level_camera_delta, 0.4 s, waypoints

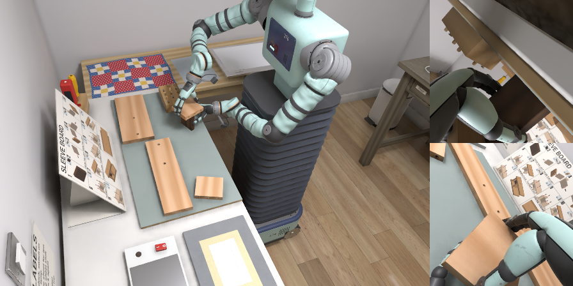R -73 893 1102, 4 100 -3, -70 1 -71, 81, tips 15 -18 100, 18 90 103, 3 90 105. L -70 949 1110, -72 8 -69, 69 -1 -72, 64, tips 12 2 104, 17 -74 105, 3 -75 105. Base. Camera 1867, 3 70 71, 100 -5 0

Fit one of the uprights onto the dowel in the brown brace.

R499501499500501500500t499526505i499480504m500486501 L500501500500500501486t501461495i500526496m500514498 B500500500
